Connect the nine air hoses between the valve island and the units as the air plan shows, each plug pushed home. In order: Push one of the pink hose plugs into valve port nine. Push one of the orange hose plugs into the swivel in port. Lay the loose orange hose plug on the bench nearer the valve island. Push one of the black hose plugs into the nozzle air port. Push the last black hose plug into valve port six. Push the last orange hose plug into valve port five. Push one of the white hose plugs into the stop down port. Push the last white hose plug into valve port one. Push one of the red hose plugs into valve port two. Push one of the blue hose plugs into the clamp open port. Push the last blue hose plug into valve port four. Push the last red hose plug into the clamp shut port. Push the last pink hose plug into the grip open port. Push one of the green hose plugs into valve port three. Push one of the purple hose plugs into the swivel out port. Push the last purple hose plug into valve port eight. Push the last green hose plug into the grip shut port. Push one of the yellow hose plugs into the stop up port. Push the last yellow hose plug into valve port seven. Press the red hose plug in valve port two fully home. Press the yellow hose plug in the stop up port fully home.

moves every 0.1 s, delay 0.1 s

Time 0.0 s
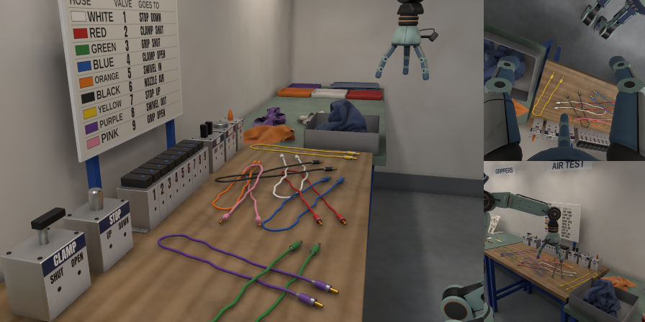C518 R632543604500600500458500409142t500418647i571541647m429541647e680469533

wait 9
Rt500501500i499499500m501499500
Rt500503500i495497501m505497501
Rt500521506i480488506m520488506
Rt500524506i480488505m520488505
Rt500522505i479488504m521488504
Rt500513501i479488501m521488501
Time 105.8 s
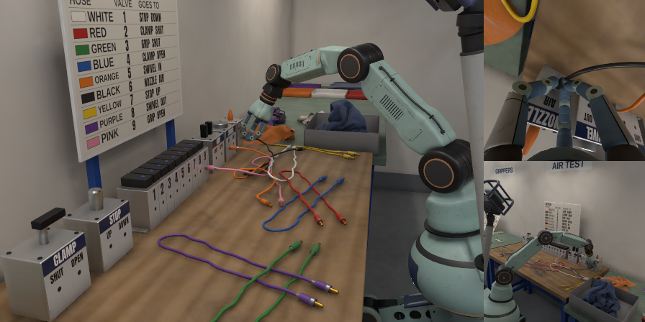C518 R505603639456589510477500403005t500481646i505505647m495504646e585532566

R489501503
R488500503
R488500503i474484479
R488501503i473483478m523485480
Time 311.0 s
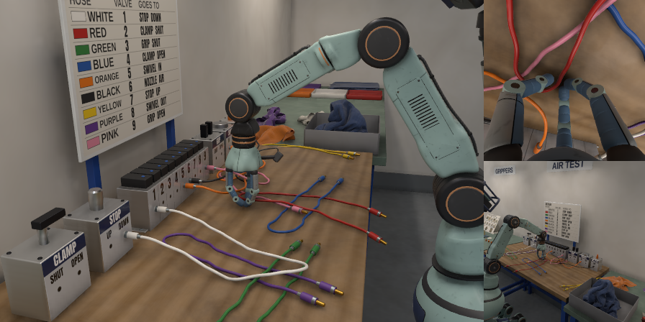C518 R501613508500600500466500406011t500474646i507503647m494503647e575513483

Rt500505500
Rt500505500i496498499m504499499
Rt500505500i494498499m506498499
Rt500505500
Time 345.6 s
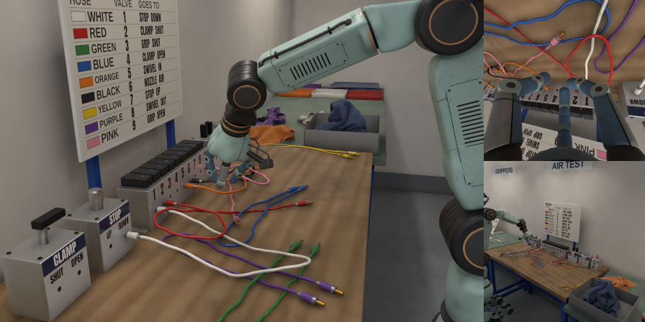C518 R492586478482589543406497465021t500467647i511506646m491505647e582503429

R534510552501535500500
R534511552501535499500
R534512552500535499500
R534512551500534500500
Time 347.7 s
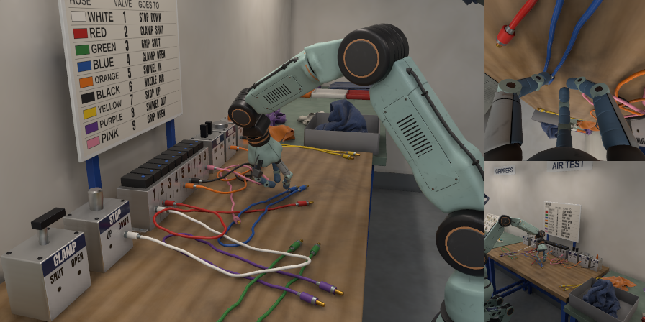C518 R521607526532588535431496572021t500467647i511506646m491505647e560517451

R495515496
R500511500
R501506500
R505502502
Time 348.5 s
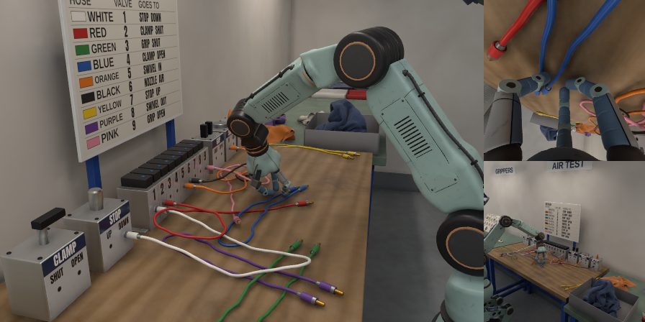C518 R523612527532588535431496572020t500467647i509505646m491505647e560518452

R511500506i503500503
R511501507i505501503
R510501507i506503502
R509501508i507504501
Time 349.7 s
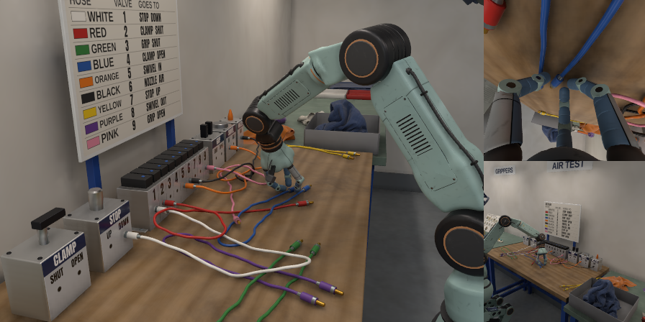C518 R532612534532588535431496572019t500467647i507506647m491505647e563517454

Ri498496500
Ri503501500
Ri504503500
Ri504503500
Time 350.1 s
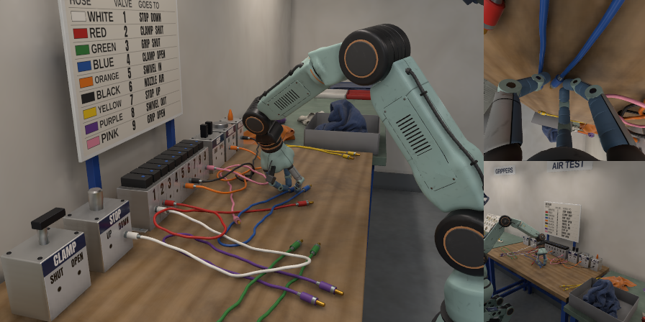C518 R532612534532588535431496572018t500467647i507503647m491505647e562517454

R500501502i503503500
R500502502501500499500i505504500
R501502502i506506501
Rt500499500i508506502
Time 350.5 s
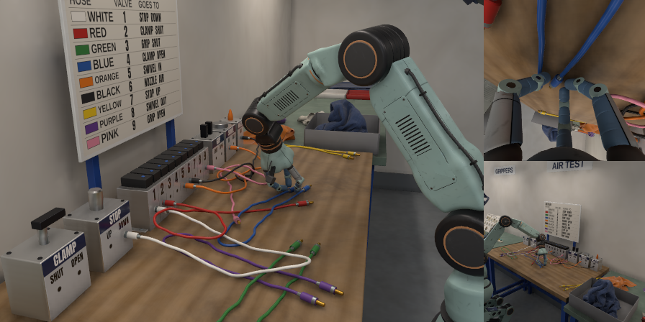C518 R532612534533587536431497572020t500467647i509506645m491505647e562517454

Ri508506503
Ri508505505
Ri505503504
R499502500t500506500i499499502
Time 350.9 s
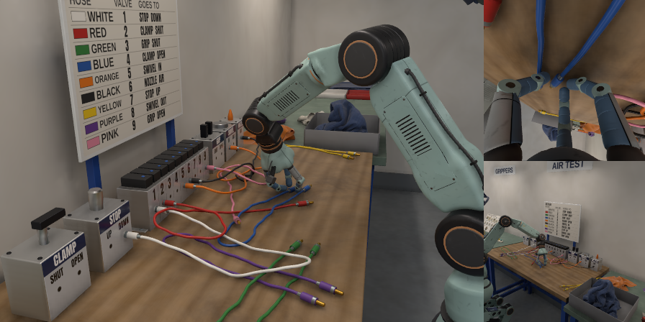C518 R532612534533587536431496572022t500466647i510507646m491505647e562517454

Rt500512500i499498501
Rt500512500
R500504500t500512500
R500505500t500512500
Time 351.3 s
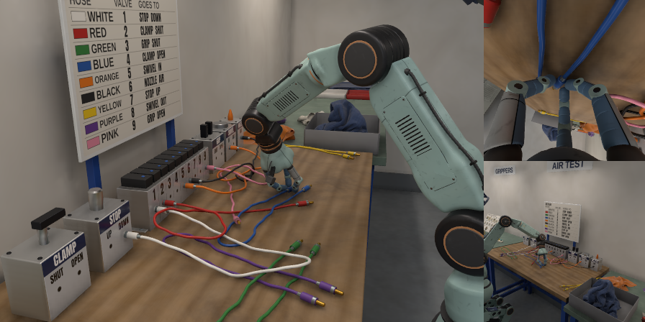C518 R532612534533587536431496572012t500478647i507505646m491505647e562517454

R500507500t500504499i501499500m502499499
R499509501t500511494i487491491m516491490
R499509502t500521487i475483479m527483478
Rt500528482i469480469m533480468
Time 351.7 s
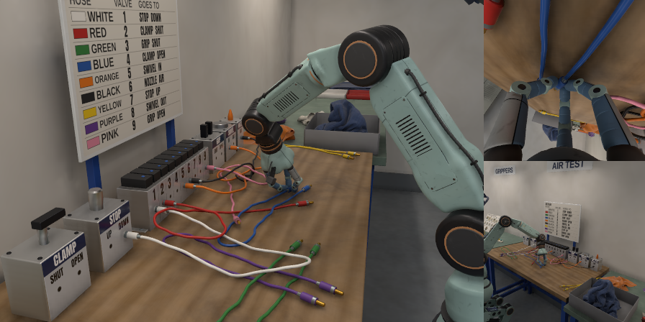C518 R532613534534587536431497572006t500481645i506505645m495504645e562518455

Ri469481470m532481468
Ri469481470
hold
hold
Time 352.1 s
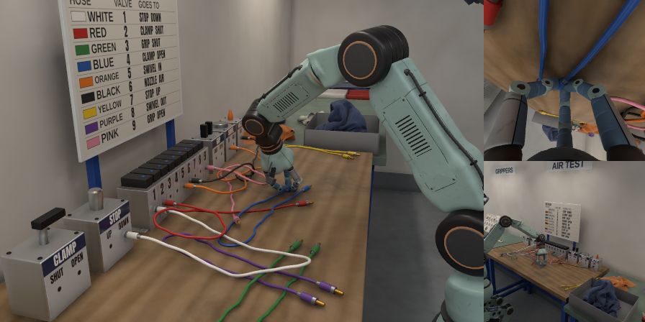C518 R532613534534587536431497572005t500482644i505505644m495504645e562518455

R498498501
R496488500
R493470496500499501500t500524486i471481473m530481471
R490456490500498501500t500518491i477485481m524485480
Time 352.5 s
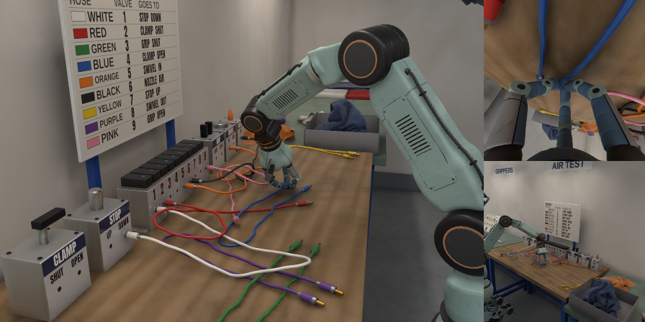C518 R531607533533587536430497571005t500482644i505505644m495504645e563516453

R486452483500495500500m523485480
R482455476500491499500t500521489i474483477m526483476
R478459469499487500500t500524486i472481473m529482472
R476464463499483500500t500527484i469480469m532480468
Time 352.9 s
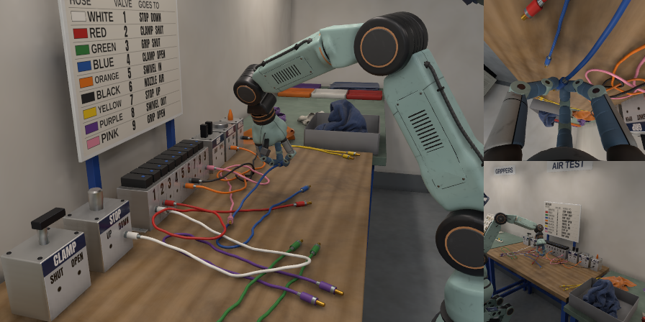C518 R523587523527588540421497562005t500482645i505505645m495504645e569510443

R474470460499480500500
R473475457499479499500
R472479456499478499500
R472483455499476500500
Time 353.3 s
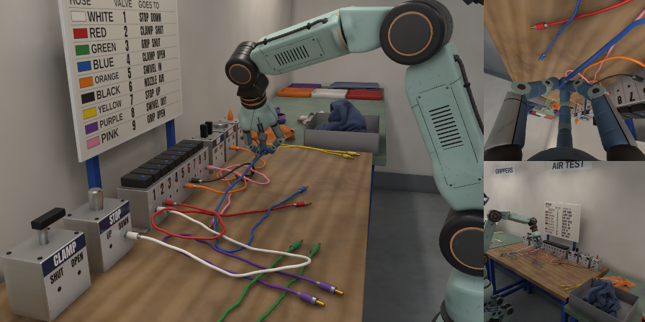C518 R513577508517588545408498538005t500482644i505505644m495504645e574506436

R471487453499475500500
R471489452499475500500
R472493453499475500500
R472495453499475500500
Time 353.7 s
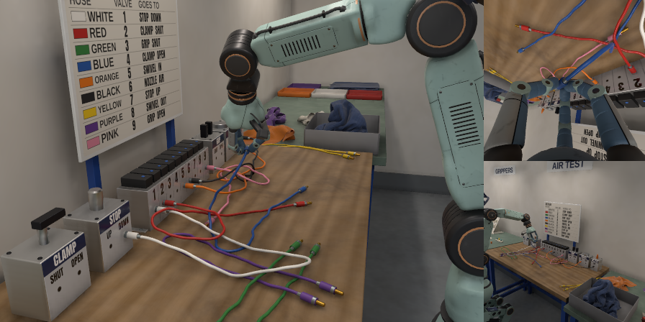C518 R498571485497588548400498497005t500482644i505505644m495504645e582503429

R471498453499474500500
R470500452499474500500
R471502453499474500500
R471504453499474499500
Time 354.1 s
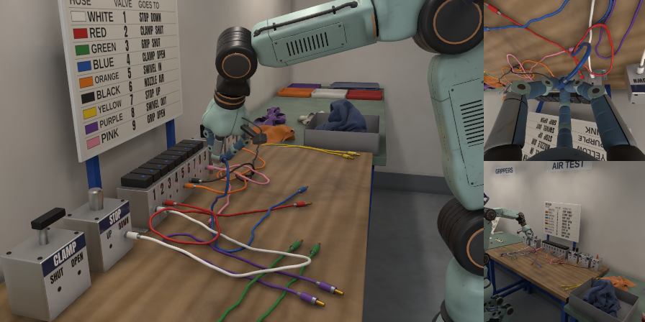C518 R485570464480588543409499459005t500482644i505505644m495504645e583503428

R471507453499474499500
R470510453499475500500
R470512454499476500500
R470514455499476500500
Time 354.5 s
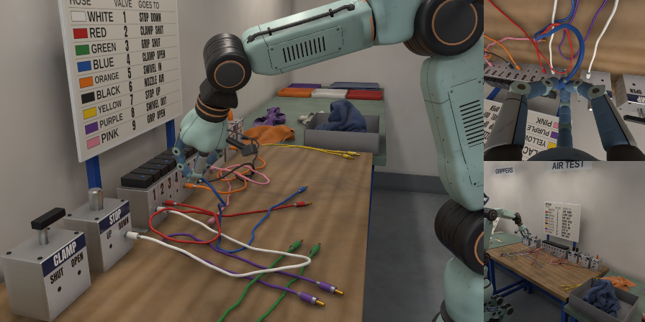C518 R472574443467588533430500429005t500482644i505505645m495504645e578504427

R469517456499476500500
R469520458499478500500
R469524460499480500500
R469527462499482500500
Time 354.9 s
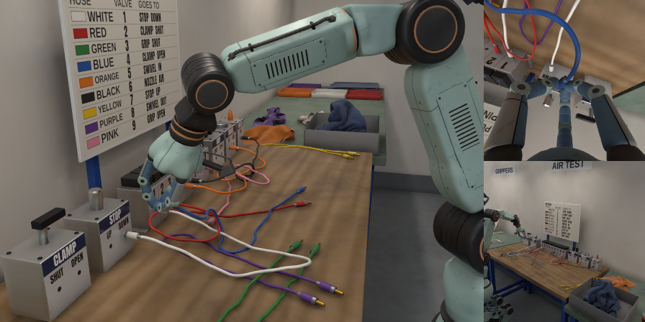C518 R459582424459589520457501410005t500482644i505505645m495504645e568508425

R469531465499485500500
R470535469499488500500
R474537476499493501500
R479535484499497501500
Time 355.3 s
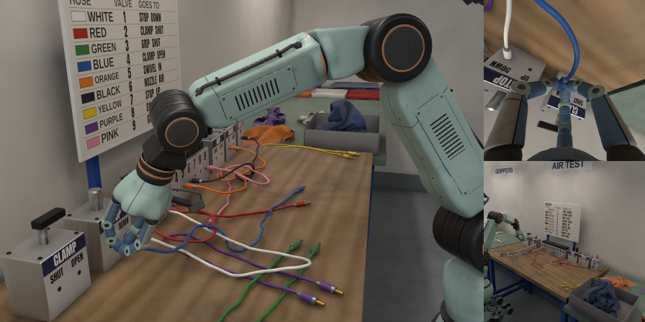C518 R448594411456589513473501404005t500482644i505505645m495504645e558513421

R486527491
R492517496
R496508499t500522488i474483477m527483475
Rt500518491i478485481m523485480
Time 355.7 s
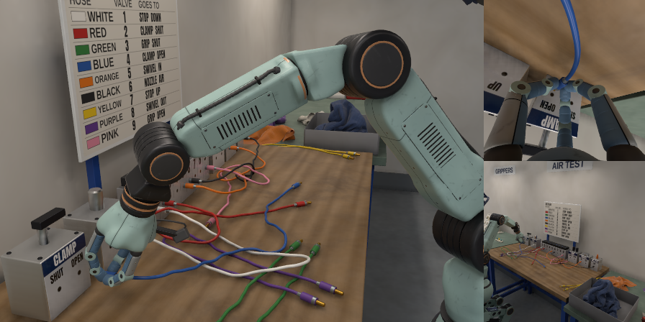C518 R442604407456589512474500403005t500482645i505505645m495504645e549519419

hold
Ri477485481
hold
hold
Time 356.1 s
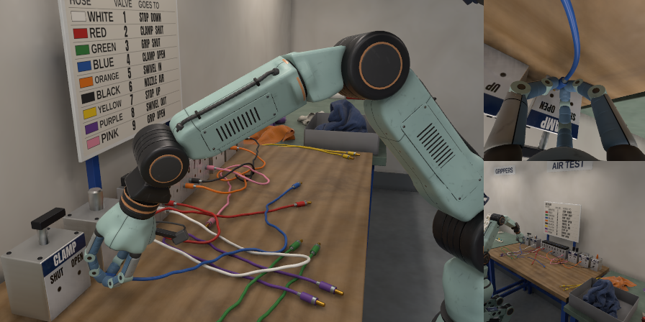C518 R442604407456589511474500403005t500482645i505505645m495504645e549519419

hold
hold
hold
hold
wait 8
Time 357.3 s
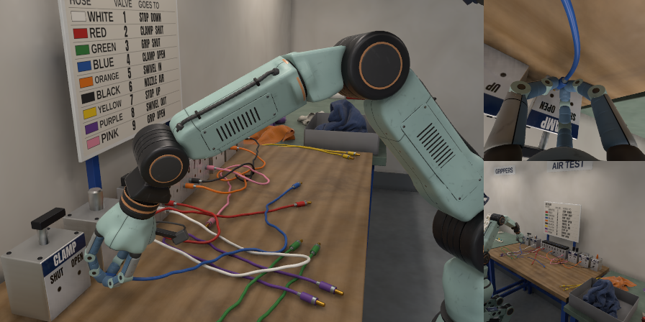C518 R442604407456589511474500403005t500482645i505505645m495504645e549519419

hold
hold
hold
hold
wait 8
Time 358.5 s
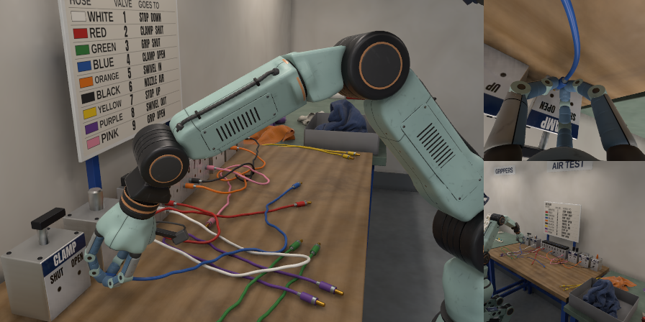C518 R442604407456589511474500403005t500482645i505505645m495504645e549519419

hold
hold
hold
hold
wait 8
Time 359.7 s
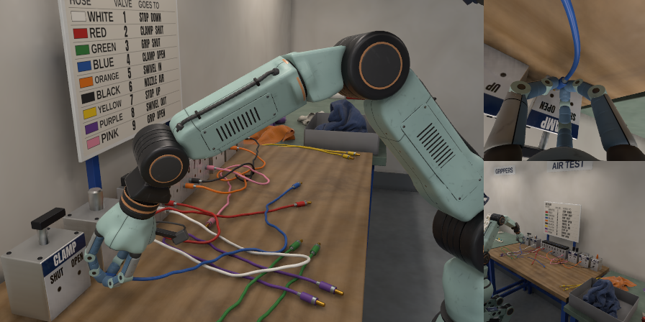C518 R442604407456589511474500403005t500482645i505505645m495504645e549519419

hold
hold
hold
hold
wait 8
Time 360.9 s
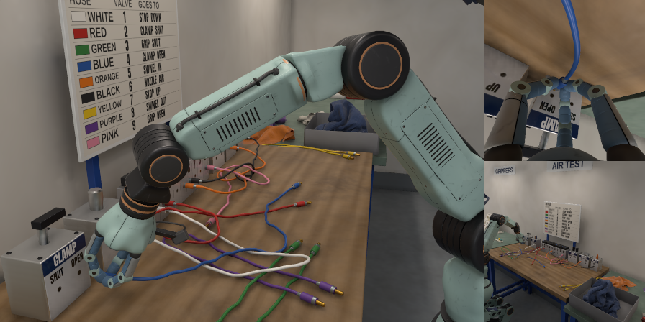C518 R442604407456589511474500403005t500482645i505505645m495504645e549519419

hold
hold
hold
hold
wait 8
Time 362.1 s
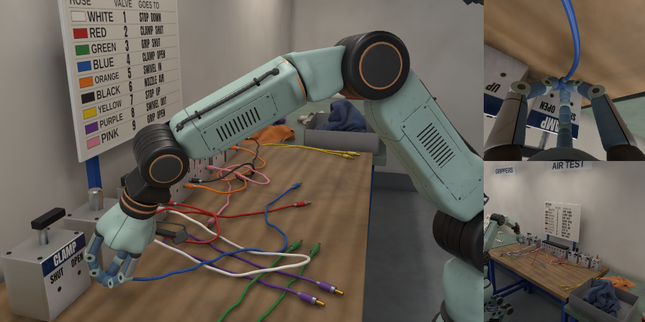C518 R442604407456589511474500403005t500482645i505505645m495504645e549519419

hold
hold
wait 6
R496498499501501502500
R491497498501502504500
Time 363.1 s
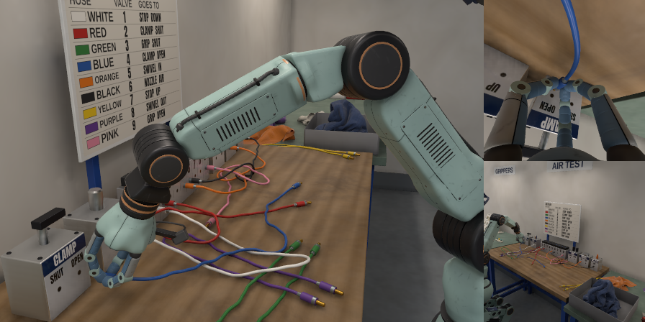C518 R442604407455589512474500403005t500482645i505505645m495504645e549519419

R490498499501501504500
R491499500
R493499501500501501500
R495501501t500521489i476484479m525484478
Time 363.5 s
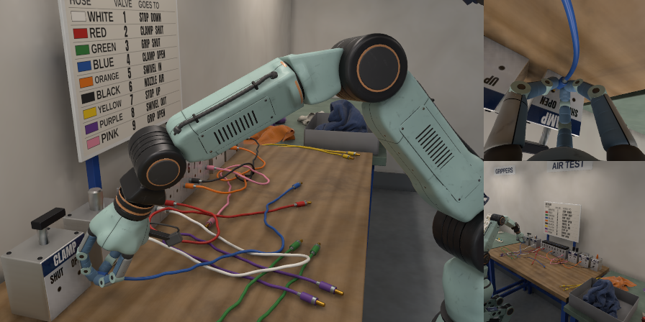C518 R438603407452587513473500404005t500482645i505505645m495504645e548520418

R496501501t500519490i477485481m523485480
R496501500
R496501500
R496501500
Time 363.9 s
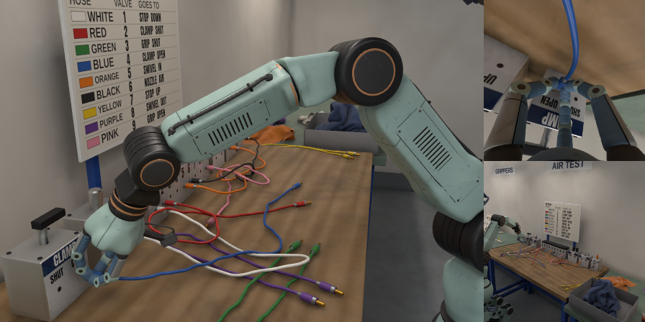C518 R436603407452586514472500404005t500482645i505505645m495504645e546522418

R497501501
R496500501t500521489i475484479m525485478
Rt500520490i476485480m524485479
Rt500522488i474483477m526484476
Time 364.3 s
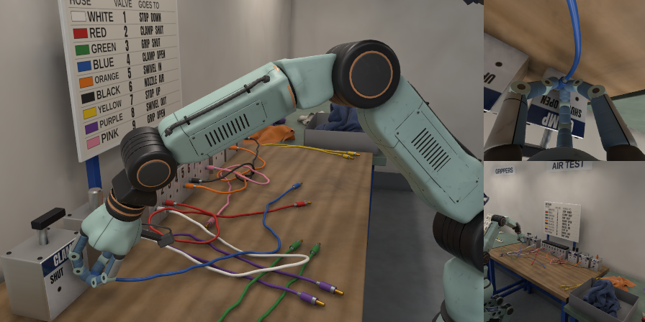C518 R435603407452586514472500404005t500482645i505505645m495504645e545522418

Rt500525486i471482473m529482472
Rt500527483i469480469m531481468
hold
R498501500
